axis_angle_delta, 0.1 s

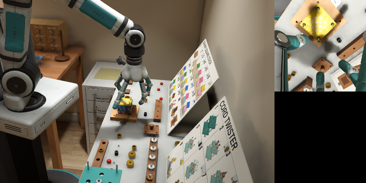R 438 179 116, 0 3 -100, 100 5 0, 76, tips 0 -46 147, 112 -36 130, 27 37 147, -27 37 147, -112 -37 129. Base. Camera 748 -686 658, -28 82 -49, 94 34 3

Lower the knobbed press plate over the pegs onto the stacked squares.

position: 2.8 -1.3 -0.4; rotation: -0.07 -0.03 1.00 8.1; gripper: 7.6; thumb: 0.0 0.0 0.0; index: 0.2 0.0 -0.2; middle: 0.0 0.0 0.0; ring: 0.0 0.0 0.0; little: 0.1 0.0 0.1
base: 0.0 0.0 0.0
